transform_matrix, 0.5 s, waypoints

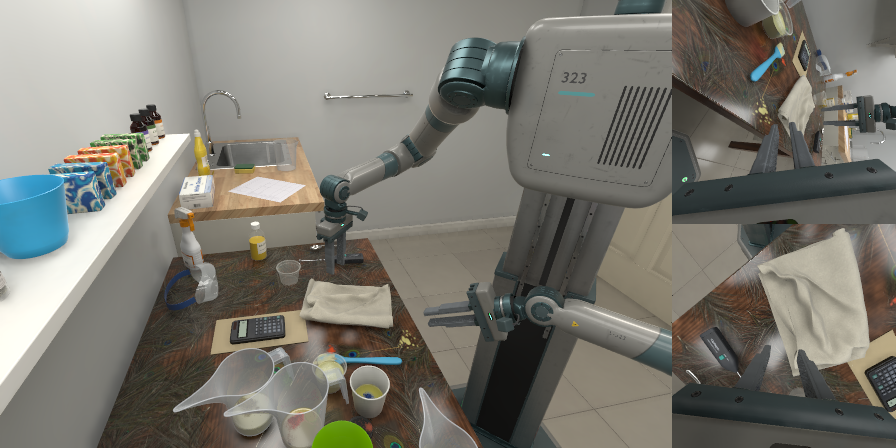R 102 -553 879, 0 0 -100, 100 3 0, 49. L 161 -216 881, 8 -86 -50, -4 -50 86, 20. Camera 862 -38 1508, -73 -50 -46, -56 83 0
right matrix: -0.030 1.000 0.003 0.102 1.000 0.030 0.001 -0.553 0.001 0.003 -1.000 0.879; gripper: 0.049
left matrix: 0.996 -0.041 0.081 0.161 0.049 -0.504 -0.862 -0.216 0.077 0.862 -0.500 0.881; gripper: 0.020

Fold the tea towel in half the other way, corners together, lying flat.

right matrix: 0.367 0.930 0.003 0.142 0.930 -0.367 -0.003 -0.598 -0.002 0.004 -1.000 0.870; gripper: 0.060
left matrix: 0.996 -0.041 0.081 0.161 0.049 -0.504 -0.862 -0.216 0.076 0.863 -0.500 0.881
